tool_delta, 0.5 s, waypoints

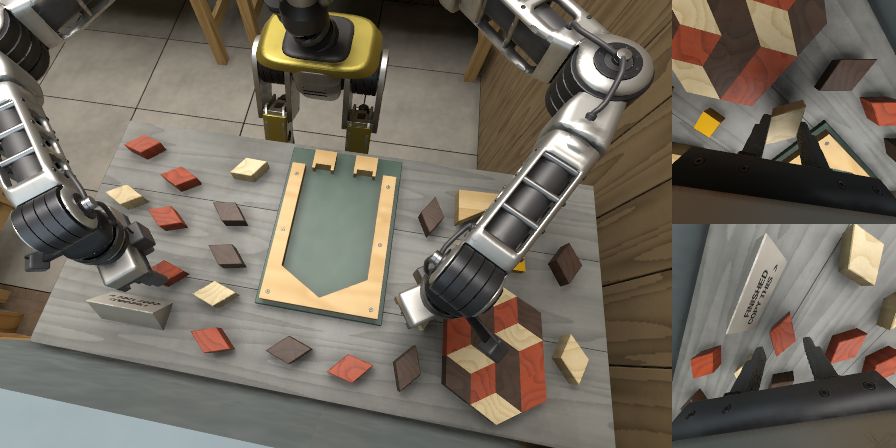R -326 570 141, 0 100 0, -54 0 84, 53. L 131 583 74, 0 100 0, -92 0 -39, 37. Base. Camera 641, -2 94 35, 100 2 0

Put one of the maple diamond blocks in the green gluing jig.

R500500500 L456557457500500434490 B500500500
